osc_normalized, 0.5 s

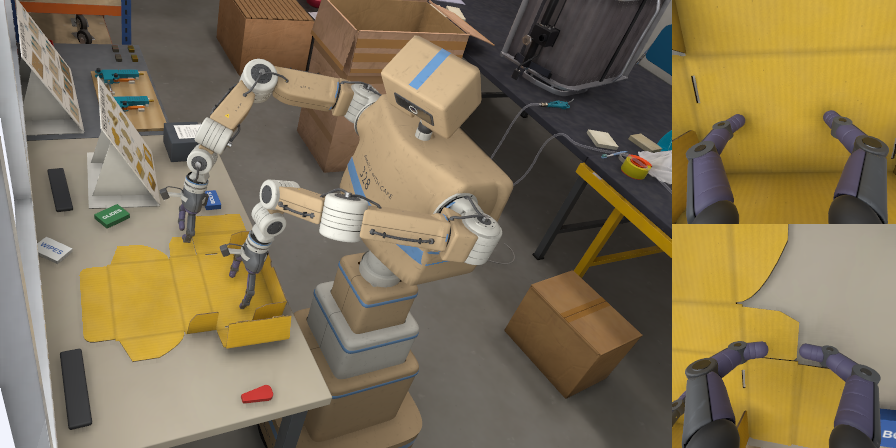R 520 -228 823, 20 13 -97, -8 -99 -14, 32, tips 0 -25 130, 0 24 130. L 431 -10 818, 21 -1 -98, -7 -100 0, 93, tips 0 55 146, 0 -55 146. Base. Camera 862 961 1942, -44 -64 -62, -89 41 21

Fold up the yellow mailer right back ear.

[-0.007, -0.028, -0.111, -0.011, -0.006, -0.012, 0.48, 0.000, 0.000, 0.000, 0.000, 0.000, 0.000, 0.000, 0.000, 0.000, 0.000, 0.000, 0.000, -0.24, 0.000, 0.000, 0.010, 0.000, 0.000, 0.000, 0.000, 0.000, 0.000]
